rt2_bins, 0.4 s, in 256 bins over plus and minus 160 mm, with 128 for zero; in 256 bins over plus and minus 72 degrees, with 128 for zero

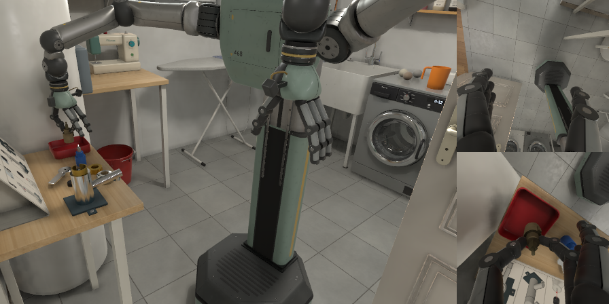R 513 -560 104, 0 0 -100, -46 89 0, 17, tips 0 -18 144, 23 79 145, 0 16 146, -23 81 144. L 422 331 332, 0 0 -100, 0 -100 0, 126, tips 0 76 145, 23 -74 147, 0 -74 147, -23 -74 147. Base. Camera 913 622 573, -67 -60 -44, -68 73 5

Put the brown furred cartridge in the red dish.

0 127 128 120 129 129 127 251 128 128 128 128 128 128 128 128 128 128 128 128 128 128 128 128 128 128 0 128 128 128 128 128 128 128 128 128 128 128 128 128 128 128
